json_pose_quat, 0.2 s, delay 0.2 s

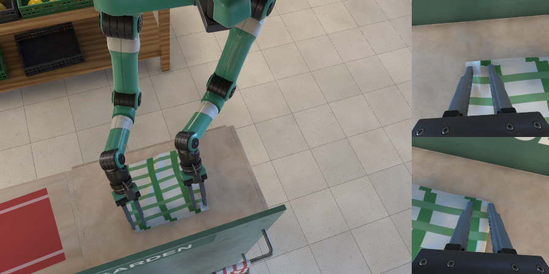R 452 -275 1156, 68 15 -72, 21 -98 0, 26. L 436 -60 1157, 62 6 -78, 9 -100 0, 27. Base. Camera 810 -250 2488, -41 19 -89, 27 96 8
{"right": {"position": [0.452, -0.275, 1.156], "rotation": [0.040, -0.922, -0.097, -0.372], "gripper": 0.026}, "left": {"position": [0.436, -0.060, 1.157], "rotation": [0.015, -0.943, -0.043, -0.330], "gripper": 0.027}, "base": [0.000, 0.000, 0.000]}

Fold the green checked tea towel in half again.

{"right": {"position": [0.449, -0.267, 1.153], "rotation": [0.040, -0.925, -0.096, -0.366], "gripper": 0.010}, "left": {"position": [0.436, -0.070, 1.154], "rotation": [0.016, -0.944, -0.043, -0.325], "gripper": 0.013}}
